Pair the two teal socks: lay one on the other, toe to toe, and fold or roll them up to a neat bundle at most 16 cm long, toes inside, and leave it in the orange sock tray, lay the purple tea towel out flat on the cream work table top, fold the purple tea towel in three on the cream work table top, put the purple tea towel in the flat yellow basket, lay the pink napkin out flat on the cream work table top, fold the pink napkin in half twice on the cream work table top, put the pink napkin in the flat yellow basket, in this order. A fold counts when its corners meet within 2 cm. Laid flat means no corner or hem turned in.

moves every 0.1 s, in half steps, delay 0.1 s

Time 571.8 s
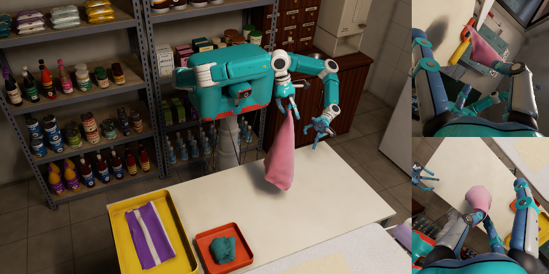C540 R579702531525595483408518467000t500501623i576500622m500510627r417500619e499673555 L627774576436506424575485436045t500529623i596500608m500471623r407500612e669746685

R500454512 L480494497494502522500t500496499i499500501m500507498r498500498
R500452512 L477494495494502525500t500497500i499500500m500504500r497500497
R500452512 L475494494493502526500t500498499m500504499
R499452513 L475492494493502526500t500495499i499500501m500507498r498500498
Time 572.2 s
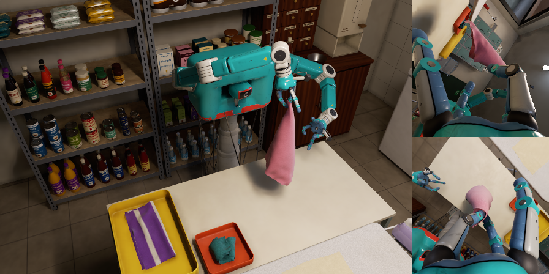C540 R579695533525595483408518467000t500501623i576500622m500510627r417500619e501670558 L623773576435495424576493435034t500525623i596500609m500476622r408500612e666752684

R499454513 L474492493493502526500t500499500i502500498m500501500r496500496
R499456513498500499500 L474492493493504526500t500497499i502500498m500504499r497500497
R500458512 L474492493494504525500t500501501i503500497m500498501r495500496
R500458512 L474492493493502524500t500498499i502500498m500504499r497500497
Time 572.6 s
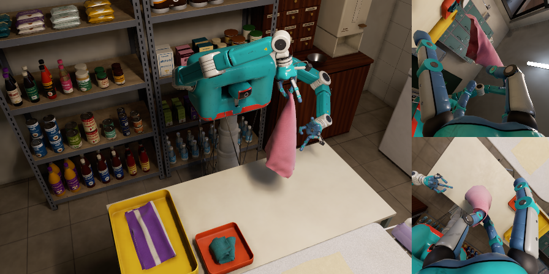C540 R579685536525595482408518466000t500501623i576500622m500510627r417500619e504667563 L618772574436478426574506434028t500522622i593500611m500480622r408500613e661763682

R500460512 L475492492493502526500t500501501i503500497m500499501r496500496
R498462511 L475492492493502526500m500497501
R499464509498500499500 L473492491494502525500
R499466509 L470492491494502525500
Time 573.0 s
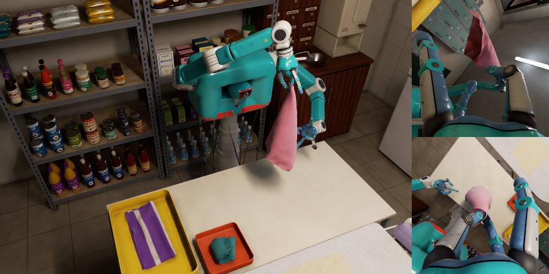C540 R579676538526595482408519466000t500501623i576500622m500510627r417500619e509663570 L611770572441461429571518431029t500522623i592500612m500479622r407500612e653774679

R499468509e523492535 L469492493493504526500i505500495
R498476508e521496531 L470490491493504526500
R499482506 L473490491493502524500
L482492496496500514500i503500497
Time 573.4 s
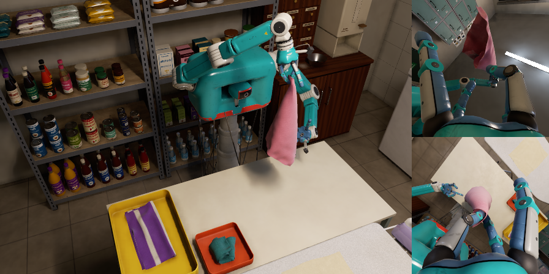C540 R579671539526595482408519466000t500501623i576500622m500510627r417500619e513662576 L606769570448448432565527429031t500523623i593500611m500478623r407500612e647780676

L493496500500500504500i503500497
hold
hold
hold
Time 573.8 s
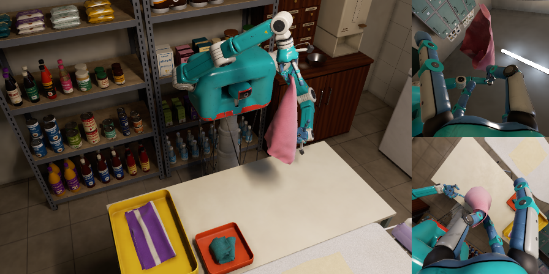C540 R579671539526595482408519466000t500501623i576500622m500510627r417500619e515663578 L604768570451444433563530428031t500523623i593500612m500478623r407500612e644783675

hold
hold
R499496502501500498500
hold
